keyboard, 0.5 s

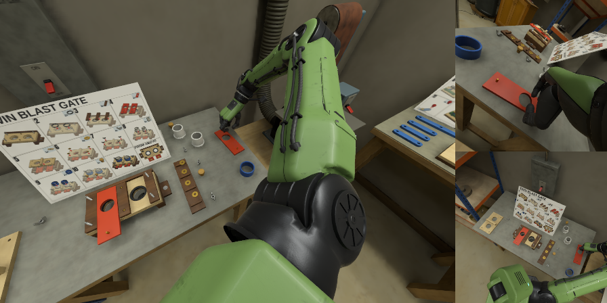R 10 495 518, -4 100 -2, -82 -5 -58, 8, tips 18 30 106, 18 64 108, 7 43 74, -10 41 66. Base. Head -49 52. Camera 535, 0 78 62, 100 0 0

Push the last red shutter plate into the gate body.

> a1 f28
